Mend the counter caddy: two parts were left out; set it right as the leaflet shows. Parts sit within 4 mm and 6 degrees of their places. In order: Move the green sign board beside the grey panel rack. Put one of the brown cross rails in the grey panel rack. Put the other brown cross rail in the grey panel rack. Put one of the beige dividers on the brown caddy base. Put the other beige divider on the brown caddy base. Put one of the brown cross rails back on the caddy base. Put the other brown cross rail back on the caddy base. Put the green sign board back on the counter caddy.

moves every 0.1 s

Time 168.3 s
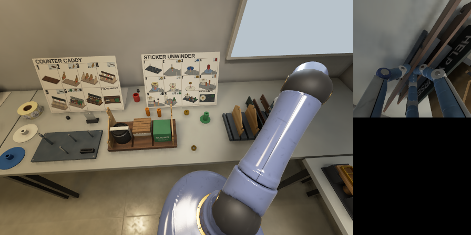C553 R626668375505600499400505494002t500488646i506505644m495505646e577567320

hold
hold
R500505501
R501509502499500499500
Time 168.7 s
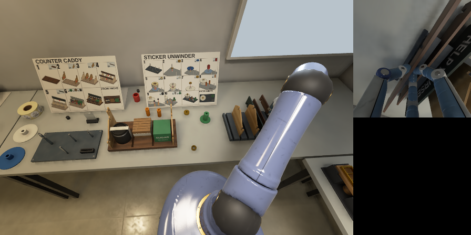C553 R626669375505600500400505494002t500488646i506505644m495505646e577567321

R501511501
R500511500m516486487
R500512500
R500512500
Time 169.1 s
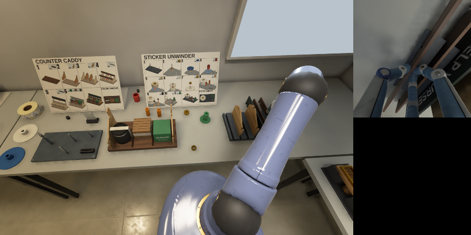C553 R626675376505600499400505494002t500488646i506505644m495505646e578570322

R500507500
hold
R500500500
hold
Rt500512494i489492492m512489490
Rt500504498i496497498m504496497
